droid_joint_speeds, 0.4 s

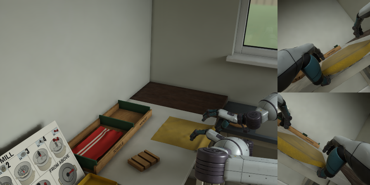R joints -36 104 53 134 -15 -53 105, 731 -289 865, 70 6 -71, 71 7 71, 72, tips 22 11 153, 30 104 155, 6 104 155. L joints 134 27 -113 130 1 -95 110, 718 -51 864, 70 -6 -71, -71 6 -70, 73, tips 22 -12 153, 30 -105 155, 6 -105 154. Torso joints 251. Base. Camera 339 1370 1803, 43 -81 -41, -88 -48 1

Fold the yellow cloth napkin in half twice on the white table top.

[0.08, -0.04, 0.01, 0.04, 0.12, 0.02, -0.09, 0.39, 0.000, 0.000, 0.000, 0.000, 0.000, 0.000, 0.000, 0.000, 0.000, 0.03, 0.02, 0.06, 0.04, 0.07, -0.01, -0.04, 0.39, 0.000, 0.000, 0.000, 0.000, 0.000, 0.000, 0.000, 0.000, 0.000, 0.006, 0.000, 0.000, 0.000]
